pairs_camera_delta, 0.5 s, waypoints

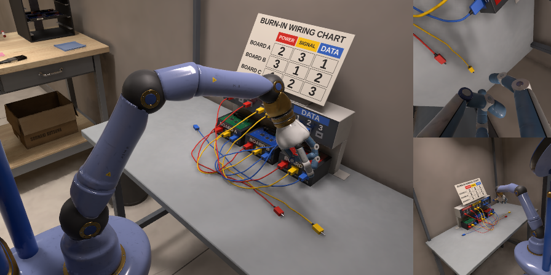R 277 88 924, 46 85 25, 76 -23 -61, 34, tips 0 28 103, 20 12 146, -20 11 147. Base. Camera 1569, 3 -85 -53

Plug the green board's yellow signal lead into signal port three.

position x=+22 y=+128 z=+5 rotation rx=-1.4 ry=+27.6 rz=+18.3 grip=+1 thumb thumb_x=+0 thumb_y=+0 thumb_z=-1 index index_x=+0 index_y=+0 index_z=+0 middle middle_x=+1 middle_y=+0 middle_z=+0 | base forward=+0 left=+0 turn_left=+0.0
